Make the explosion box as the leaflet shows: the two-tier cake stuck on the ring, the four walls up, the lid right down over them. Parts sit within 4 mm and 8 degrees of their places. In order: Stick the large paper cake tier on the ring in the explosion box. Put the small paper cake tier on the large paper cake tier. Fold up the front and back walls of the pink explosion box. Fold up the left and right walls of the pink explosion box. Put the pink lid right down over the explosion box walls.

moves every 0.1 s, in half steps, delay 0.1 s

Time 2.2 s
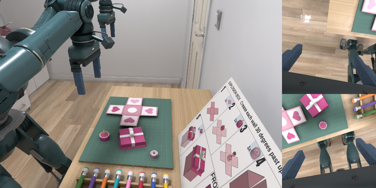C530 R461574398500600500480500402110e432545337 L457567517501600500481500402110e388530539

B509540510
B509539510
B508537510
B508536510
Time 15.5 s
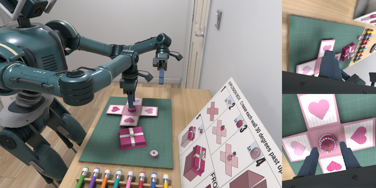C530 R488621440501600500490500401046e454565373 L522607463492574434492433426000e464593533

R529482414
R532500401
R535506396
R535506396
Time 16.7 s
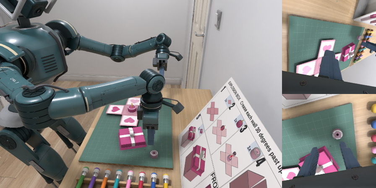C530 R508621379500600501489501401046e439566349 L522607463492575434492433426000e464593533

R509502477
hold
hold
hold
R500514500
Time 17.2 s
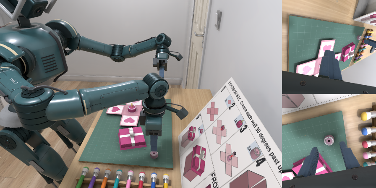C530 R509622376500600501489501401046e439566349 L522607463492575434492433426000e464593533

R500530500
R498542501
R499544502
R501540502498500501500
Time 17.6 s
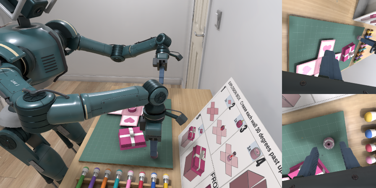C530 R509629376500600500489500401046e439569349 L522607463492575434492433426000e464593533

R500532500
R500518500
hold
hold
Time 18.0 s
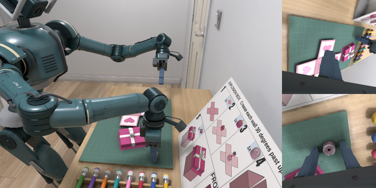C530 R509634376500600499489499401046e439571350 L522607463492575434492433426000e464593533

R500500500500500500477
hold
hold
hold
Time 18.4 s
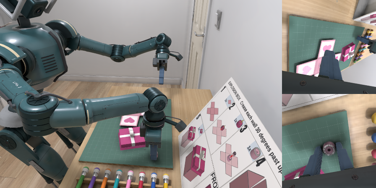C530 R509634376500600499489499401025e439571350 L522607463492575434492433426000e464593533

R500494500
R500470500
R499444504
R491430523
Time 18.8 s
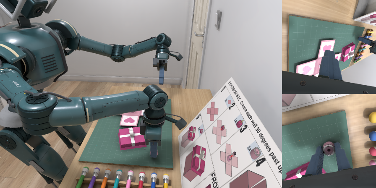C530 R508628376500600499489499401025e439568349 L522607463492575434492433426000e464593533

R483434548e504466501
R476458574e509476510
R469486595e515490517
R465502604
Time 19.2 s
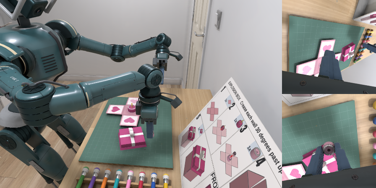C530 R504619391500600499489499401025e440564351 L522607463492575434492433426000e464593533

R465502606
R465502606
R465502606
R465502604
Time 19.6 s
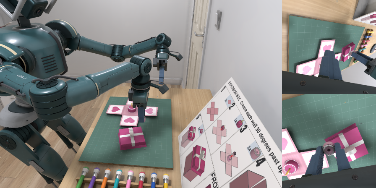C530 R497619413500600499489499401025e446564358 L522607463492575434492433426000e464593533

R465500604
R467500606
R468502601
R472502584
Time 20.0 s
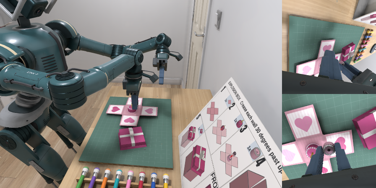C530 R490619435500600499489499401025e453564370 L522607463492575434492433426000e464593533

R479500561
R490500532
hold
R500500500502500501500
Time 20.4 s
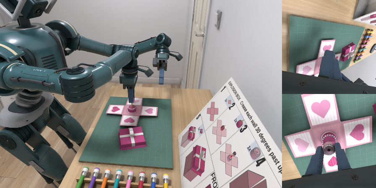C530 R487619443500600499489499401025e455564376 L522607463492575434492433426000e464593533

hold
hold
R500502500
R499506498
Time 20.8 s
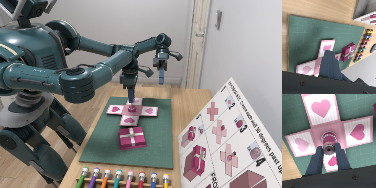C530 R487619443500600500489500401025e455565376 L522607463492575434492433426000e464593533

R501508498
R502510499
R500510500
R500512500
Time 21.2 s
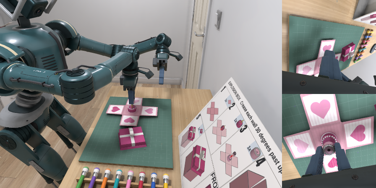C530 R487621443500600500489500401025e455566375 L522607463492575434492433426000e464593533

R500510500
R500510500
R500512500
R500512500
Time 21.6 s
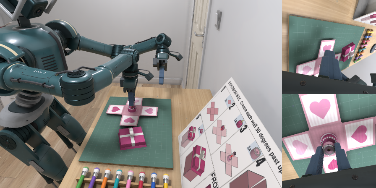C530 R487624443500600500489500401025e455567375 L522607463492575434492433426000e464593533

R500512500
R500510500
R500510500
R500508500
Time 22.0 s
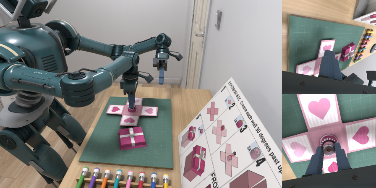C530 R487626443500600500489500401025e455568375 L522607463492575434492433426000e464593533

R500506500
hold
R500504500
R500504500
R500500500
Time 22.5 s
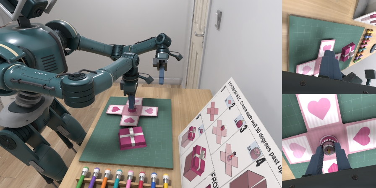C530 R487627443500600500489500401025e455568375 L522607463492575434492433426000e464593533

hold
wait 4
R500500500500500500508
hold
hold
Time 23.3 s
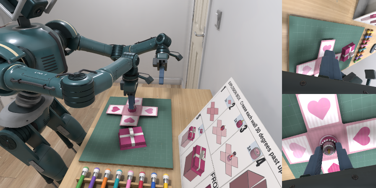C530 R487627443500600500489500401033e455568376 L522607463492575434492433426000e464593533

R500484500 L498502492
R500462500502500499500 L495506481
R488454501510500499500 L493510473
R469464506522500498500 L492512471
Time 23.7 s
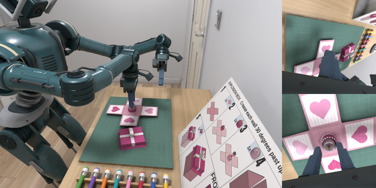C530 R486621443500600503489503401033e454566374 L521608460493575434492433426000e464594532

R456478507530500496500 L491512467
R453492508534500495500 L490512463
R453498508534500497500 L490514461
R454500508534500497500 L489516457
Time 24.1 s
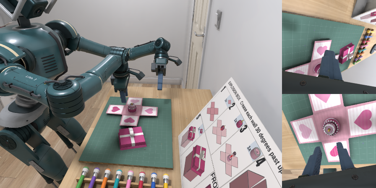C530 R477618445503597526490526404033e448570361 L519611453492575434492433426000e464596528

R454498508534500497500 L489514457
R454498508534498497500 L489514459
R454498508534498497500 L491512467
R454498508534500497500 L493510473
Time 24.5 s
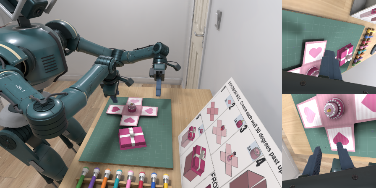C530 R467617447505587549491549414033e438577350 L517614444492575434492433426000e464597523

R456496507532500496500 L494508477
R462496506528500497500 L494508477
R474496503520500499500 L495506483
hold
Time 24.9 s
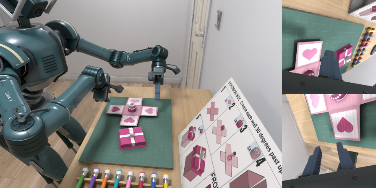C530 R459617448507575566492566425033e428582342 L516615440492575434492433426000e464598520

hold
R501502502500500500500
hold
R496504501500500500467 L504504499
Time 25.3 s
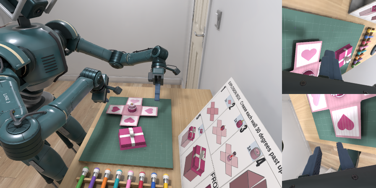C530 R459617448508575566492567426033e428582342 L516615439492575434492433426000e464598520

R488518501 L515520500498498501500
R478536502502498499500 L525536502
R476546502 L525546500
R482550503500500500500 L518548497
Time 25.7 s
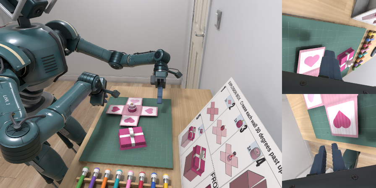C530 R455623448507574567493567426004e426586341 L520622440493574433493433426000e464599518

R492550500 L508548500
R500544500e496512501 L502544501499498498500
R506530498 L496532501
R510516499 L492518500
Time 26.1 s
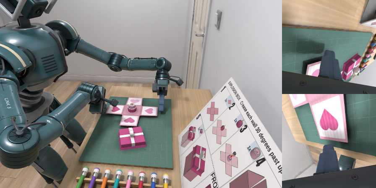C530 R455632448507574567493567426000e425589342 L521631440494574433493433426000e462602518

R512508499 L488506501
R512502499 L486500502
R508494500 L490494503
R510484497500500500500 L494486500500502500500
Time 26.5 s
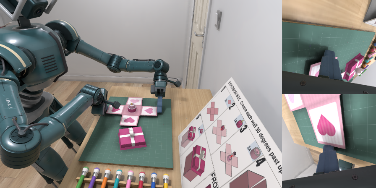C530 R456633449506574567493567426000e425589342 L519631440495574433493433427000e461604519

R512474497501502504500 L492478500499502496500
R514466496500502508500 L489468499500502492500
R518462497500502508500 L484466500500502492500
R522462496 L480466501e501494520
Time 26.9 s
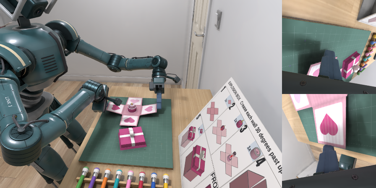C530 R457626448501574567489567427000e427586342 L518625440499574432489433427000e461603522

R528464497500502500500 L474468503500502500500
R534468495500502500500 L469470502
R540472494 L464474503
R542478495 L462480504
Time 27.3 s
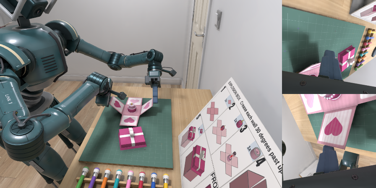C530 R463620447501574567488567427000e429584343 L512618440499574432488433427000e461603526

R541480498 L460482504
R543486497 L458486505
R546492494499500496500 L454492506501500502500
R548498494498500494500 L454498506499500504500
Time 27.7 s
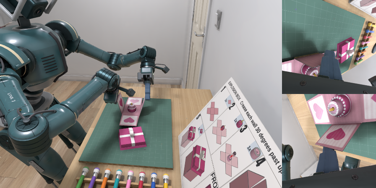C530 R472617447502574567488567427000e433583346 L503615441499574433488433427000e459605530

R542504495500500492500 L458504505500500508500
R534508497500500492500 L466510503501500510500
R530512496500502492500 L471514501503502510500
R524512498498502492500 L476514502500502508500
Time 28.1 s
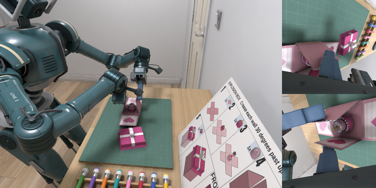C530 R480618446506574567492567426000e434583347 L496617442494574433492433426000e456608532

R514508498498500494500 L486506502500500506500
hold
L500500500
hold
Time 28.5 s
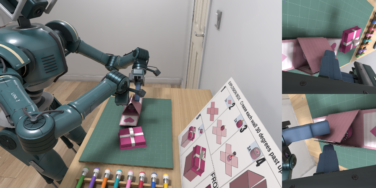C530 R482619446508574567494567426000e434584348 L494617442492574433494433426000e456609533

hold
R496500501 L504498499
R478496502501502502500 L522494496501502498500
R455492503501502504500 L544490495501502496500
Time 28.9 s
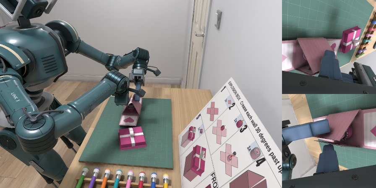C530 R480618446508574567493567426000e434584347 L495617442492574433494433426000e457608532

R441496505e483490482 L558496493501502496500
R436504506 L564504494
R434504507 L566506493502500499500
R434502501496500501500 L564502500504498499500
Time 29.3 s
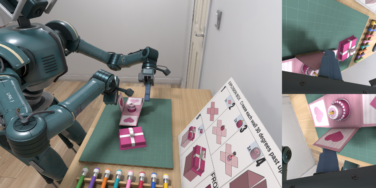C530 R467618447508574567492567426000e430582343 L509617441493574434492433426000e461603525

R456498466486500502500 L542498537514500496500
R485496425476498502500 L516496577524500496500
R507498401470498504500 L496498602532498496500
R518502394466500505500 L482502608534500497500
